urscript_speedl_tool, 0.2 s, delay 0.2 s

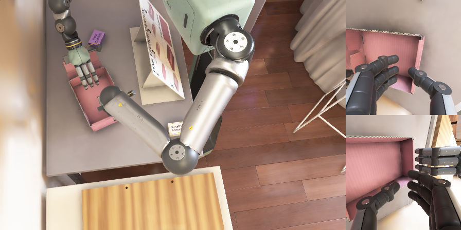R -237 1141 611, 34 70 -63, 33 -72 -62, 13, tips 0 -16 144, 23 16 146, 0 15 146, -23 15 146. L -155 1174 518, -16 95 28, 44 33 -83, 16, tips 0 18 144, 23 -18 146, 0 -16 147, -23 -18 146. Base. Camera 1285, 8 92 39, 100 -8 0

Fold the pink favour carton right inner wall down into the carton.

speedl(in_tool([0.055, -0.117, -0.166, -0.07, -0.02, 0.00]), a=5) # right
rq_move(223) # right
set_thumb([0.000, 0.000, 0.000]) # right
set_index([0.000, 0.000, 0.000]) # right
set_middle([0.000, 0.000, 0.000]) # right
set_ring([0.000, 0.000, 0.000]) # right
speedl(in_tool([-0.026, -0.057, 0.133, 0.05, 0.01, 0.00]), a=5) # left
rq_move(251) # left
set_thumb([0.000, -0.038, -0.016]) # left
set_index([0.000, 0.016, -0.008]) # left
set_middle([0.000, 0.025, -0.007]) # left
set_ring([0.000, 0.012, -0.007]) # left
set_base([0.000, 0.000, 0.00])
